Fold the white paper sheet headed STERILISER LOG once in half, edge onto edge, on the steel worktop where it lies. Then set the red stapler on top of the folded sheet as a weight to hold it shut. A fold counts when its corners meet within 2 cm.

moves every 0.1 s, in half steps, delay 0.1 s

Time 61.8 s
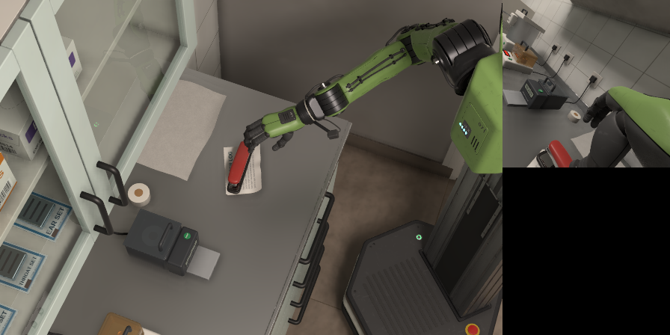C562 R504973521458590488413457477060t515509624i521585625m504584625r487585622e604939578

hold
hold
hold
hold
hold
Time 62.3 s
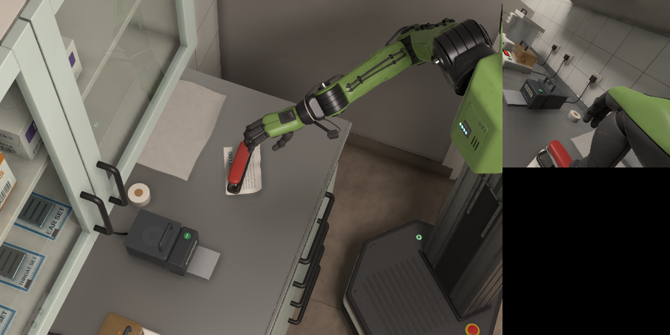C562 R504973521458590488413457477060t515509624i521585625m504584625r487585622e604939578

hold
hold
hold
hold
hold
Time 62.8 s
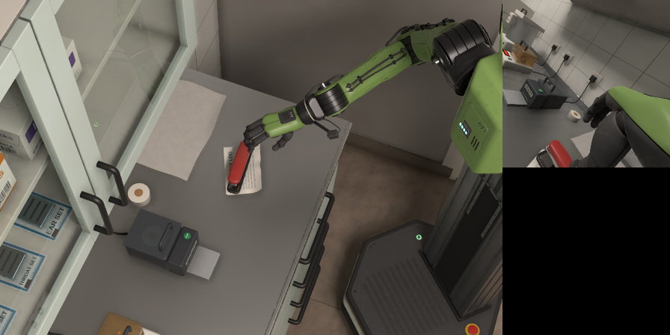C562 R504973521458590488413457477060t515509624i521585625m504584625r487585622e604939578

done
